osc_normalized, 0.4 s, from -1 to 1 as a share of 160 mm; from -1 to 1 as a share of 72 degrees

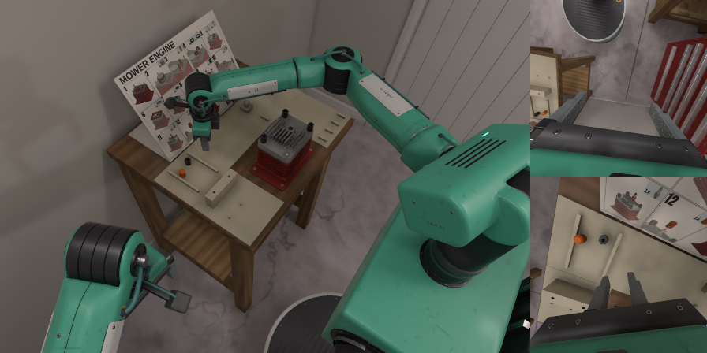R 703 -161 87, 0 1 -100, 55 -83 -1, 31. L 420 299 329, 0 0 -100, 0 100 0, 110. Base. Camera 181 337 971, 29 -47 -83, -82 -58 4

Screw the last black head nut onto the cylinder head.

[0.221, 0.293, -0.176, -0.001, -0.004, 0.493, 0.44, 0.000, 0.006, -0.001, 0.000, 0.000, 0.000, -1.00, 0.000, 0.000, 0.000]
